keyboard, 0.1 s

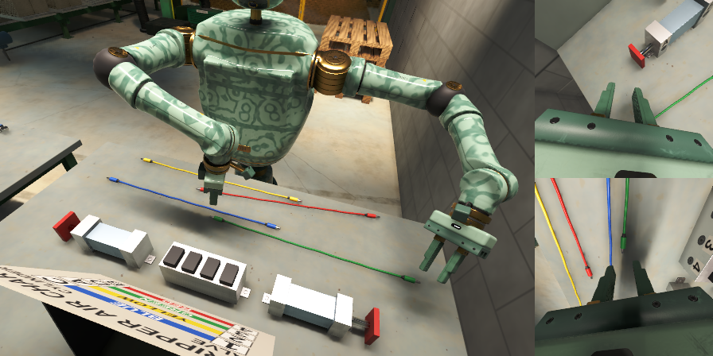R -110 564 522, -12 99 6, -2 6 -100, 30. L 399 506 280, -39 77 -51, -40 36 85, 30. Base. Camera 1532, 5 68 73, 100 -7 0

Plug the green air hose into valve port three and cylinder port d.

R> d1 f10 e3 L> d8 f20 w12 i3 e5 l7
